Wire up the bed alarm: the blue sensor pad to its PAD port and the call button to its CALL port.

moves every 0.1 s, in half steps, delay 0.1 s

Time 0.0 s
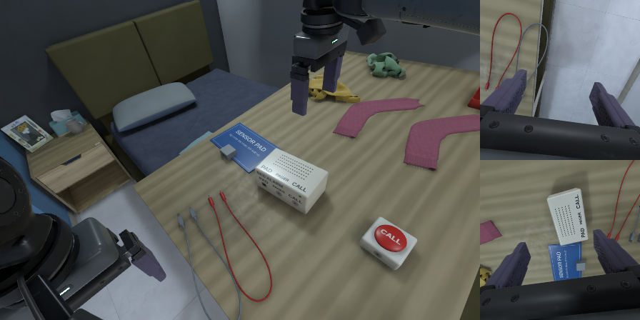C544 R529563354500600498427498432094e562515271 L448577267499600501426500433094e476516183

hold
B501498501
B503492502
B506484504
B509475506
B512467508
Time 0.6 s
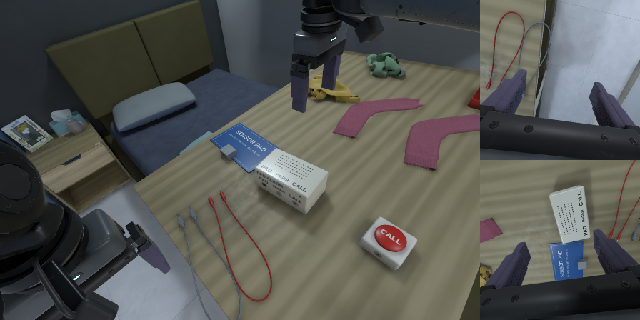C544 R529564358500600498427498431094e563515275 L449577270499600501427500432094e478516186

B514460510
B516455512
B519449513
B521444514
B522441515
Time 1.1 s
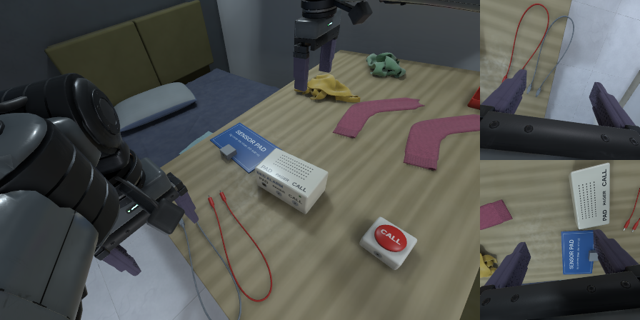C544 R534564381500600498430498428094e571515297 L458577290499600501430500429094e489517205

B523438516
B524436517
B524435517
B523436517
B523437516
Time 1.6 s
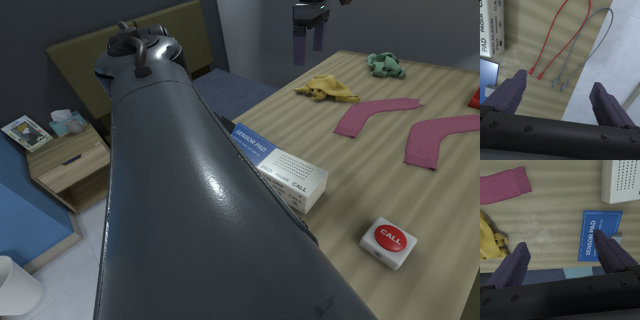C544 R538563415500600498435499424094e580515332 L468577319499600501434500425094e504517236

B523439515
B521443515
B519447514
B517452512
B516458511
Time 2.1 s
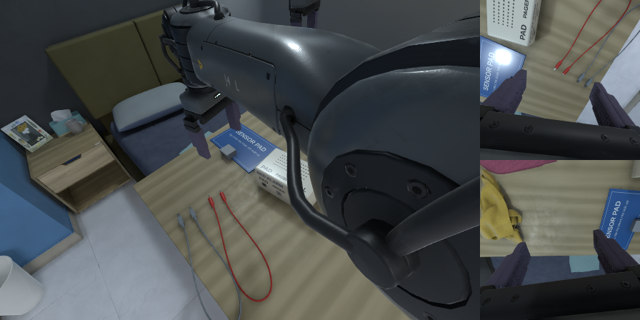C544 R541563445500600498439498421094e588515366 L476577345499600501439500421094e517516265

B513465509
B510472507
B507480505
B504488503
hold
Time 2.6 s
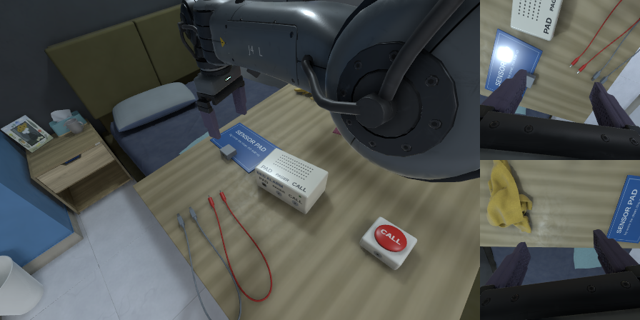C544 R541563460500600498442499419094e591515385 L480577359499600501441500419094e523516282

hold
hold
hold
hold
R500504500 L500504500
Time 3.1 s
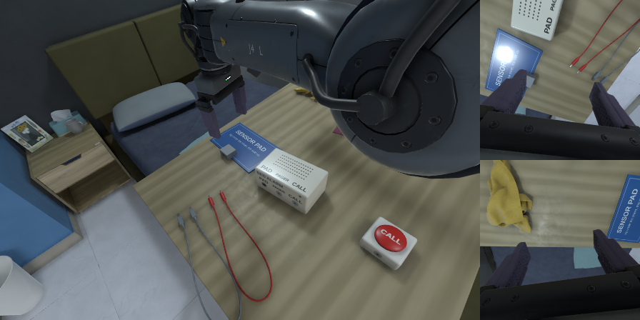C544 R541563460500600498442498419094e591515386 L480577359499600501441500419094e524516282

R500514500e500514500 L500514500e500514500
R500528500e500532500 L500528500e500532500
R500542498e500542500 L500542498e500542500
R500550500e500542500 L500550500e500542500
R500552500e500542500 L500552500e500540500
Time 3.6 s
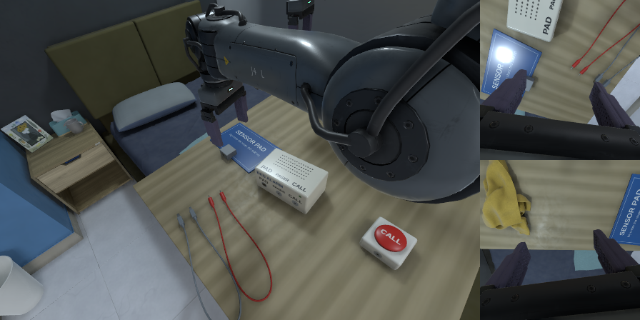C544 R541571460500600498442498419094e591520386 L480584359499600501441500419094e524522283

R500546500e500540500 L500546500e500540500
R500540500e500540500 L500540500e500540500
R500538500e500540500 L500538500e500540500
R500538500e500540500 L500536500e500540500
R500538500e500540500 L500538500e500540500
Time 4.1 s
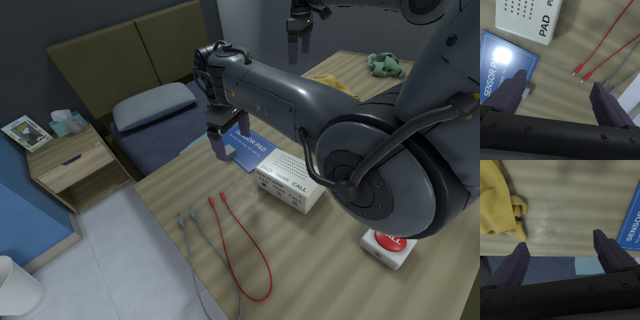C544 R541583460500600498442498419094e591532386 L480596359499600501441500419094e524533283

R500538500e500540500 L500540500e500540500
R500538500e500540500 L500540500e500540500
R500538500e500540500 L500538500e500540500
R500530500e500540500 L500530500e500540500
R500518500e500530502 L500518500e500530500
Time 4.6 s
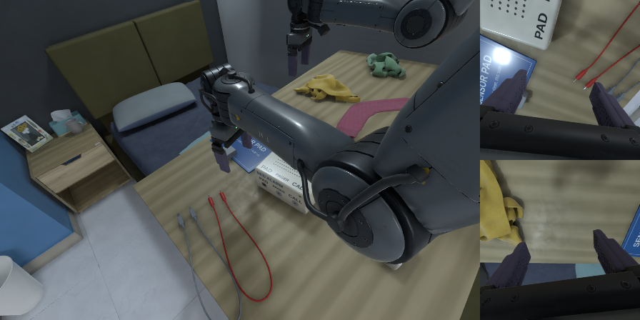C544 R541594460500600498442498419094e591543386 L480607359499600501441500419094e524544283

L500506500
hold
hold
hold
hold
R505506476500494500500 L498498500500502500460
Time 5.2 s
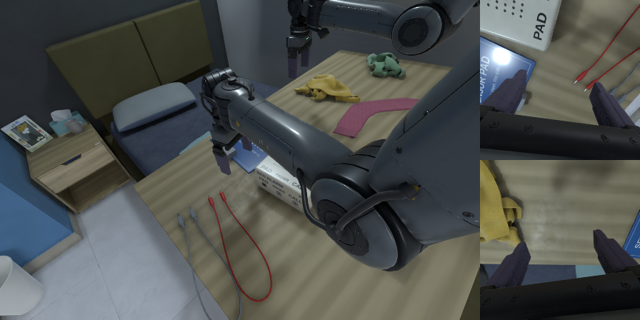C544 R541595460500600498442498419094e591546386 L480608359499600501441500419094e524548283

R510512451500486502500 L494498497500504500460
R518520420499480504500 L493498493500506500460
R523522401499476504500 L491498492500508500500
R523524390499472504500 L491496492500512500460
R522526388499470506500 L487496491500512500461
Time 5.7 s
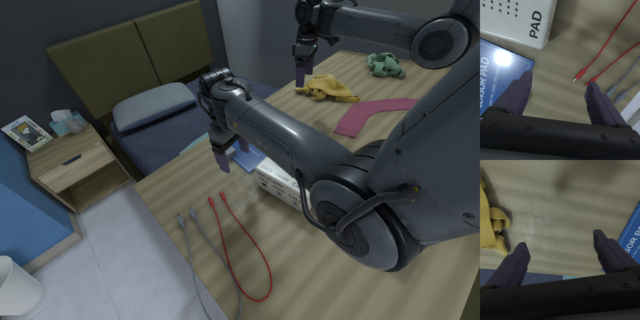C544 R545599445498600498454497411094e598551371 L478608358499600501437500422071e524548282

R522524388499470506500 L485496493500514500500
R524524386499472504500 L485498493500516500500
R526522387499472504500 L483502491500516500500
R528520387499472504500 L482506488500518500500
R528520389499472506500 L480512488500518500500
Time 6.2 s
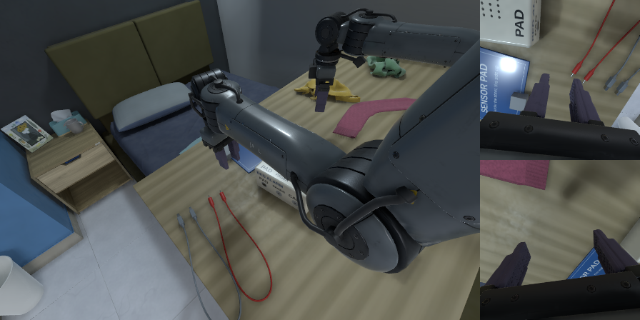C544 R551605414494600497480496402094e612551346 L474607356499600501427501432032e522548282

R525522391499472506500 L480518490500518502500
R523522390499472506500 L483526491500518502500
R523520390499470504500 L485528491500516500500
R523522390499470504500 L485530491500512500500
R521524392499472506500 L485532491500510500500
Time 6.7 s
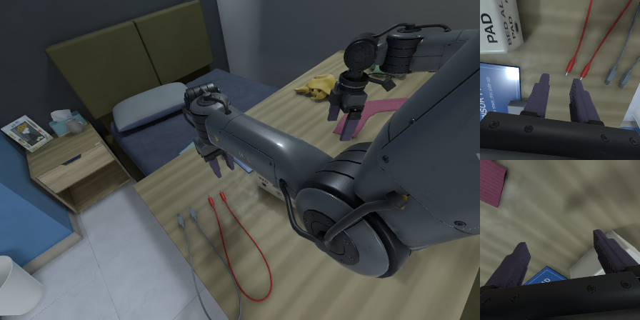C544 R558610383491599495508495400094e634543331 L468613353499600501416500445032e519548282

R523524392499472506500 L487532491500512500500
R523524392499472506500 L489528494500512500500
R523522390499472506500 L491526496502508500500
R522520386499470506500 L491524496502508500500
R522520386499470504500 L493522495500508500500
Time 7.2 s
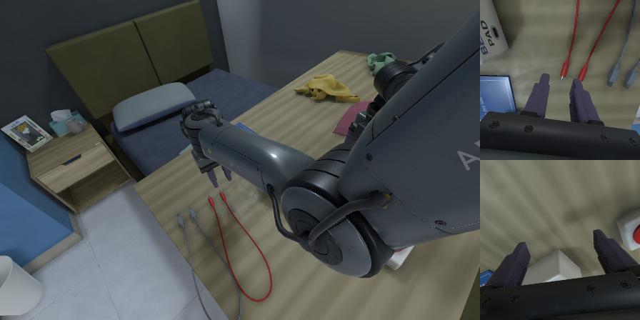C544 R564617353488599491535496406094e657536349 L465621351499600501411500454032e516547281

R522520388499472504500 L494518497500506500500
R523522390499472506500 L494514499500504500500
R524522397499474504500 L494512499500504500500
R520518418499480504500 L494510497500504500500
R511514445500486502500 L496506497
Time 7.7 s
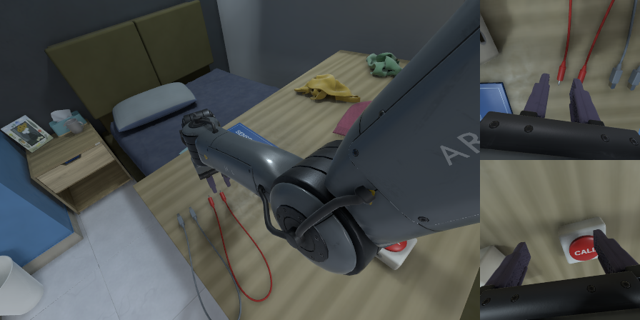C544 R570623323486598488559498419094e653539366 L463626350500600501409500459032e513546282

R507508473500492500500
hold
R500500500
hold
hold
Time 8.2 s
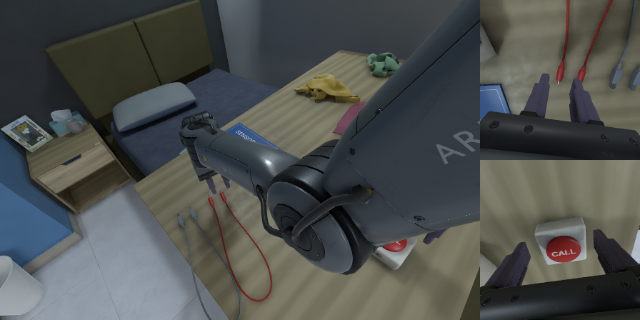C544 R572625315486598487564499423094e651541365 L463627350500600501409500460032e513546282

hold
R500524498498498502500 L498528500500502500500
R499548496 L496556499
R501554496 L498560498
R499546496 L502552500
R502528498 L502532500
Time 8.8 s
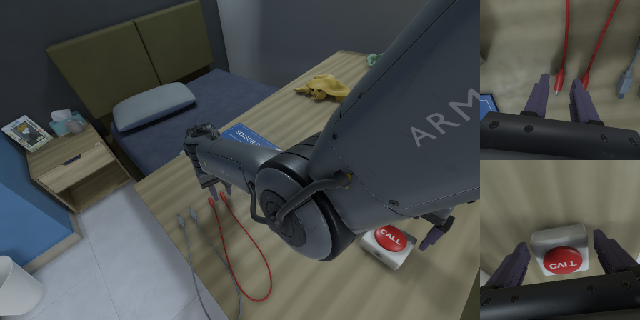C544 R571633315486598486565498424094e650541362 L462636350500600501408500460032e510544284

hold
hold
R500500500500500500460 L500500500500500500468
R500500500500500500460
R500500500500500500460
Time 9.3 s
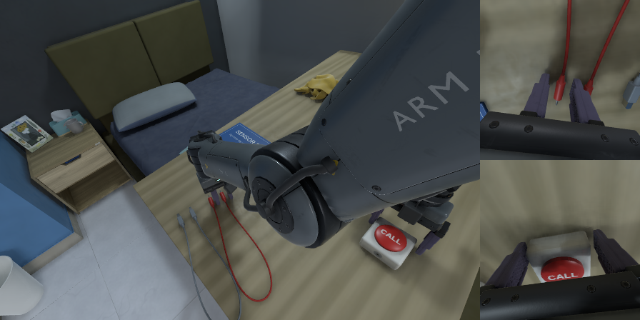C544 R572636314486598486565498424094e649542361 L462640350500600501408500460032e508543286

hold
R500500500500500500460
R500500500500500500490
R500500500500500500490
R500500500500500500490
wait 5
L505478497500502500500
L512458488500506500500
